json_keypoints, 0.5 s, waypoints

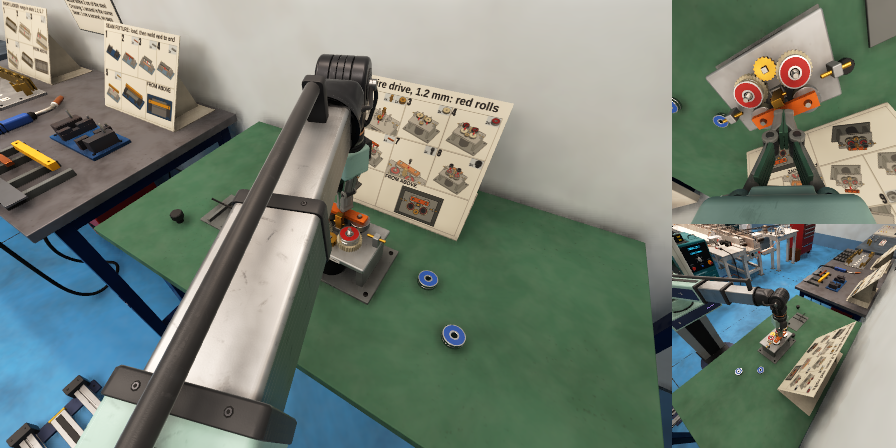R 725 220 143, 0 0 -100, 41 91 0, 0. Base. Camera 343 -3 546, 58 37 -72, 52 -85 -2
{"arm": {"points": [724.7, 220.3, 262.7, 721.2, 210.9, 142.7, 729.3, 229.2, 142.7]}, "base": [0.0, 0.0, 0.000]}

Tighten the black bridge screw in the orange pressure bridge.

{"arm": {"points": [725.7, 220.4, 257.6, 715.7, 221.2, 137.6, 735.8, 219.3, 137.6]}}
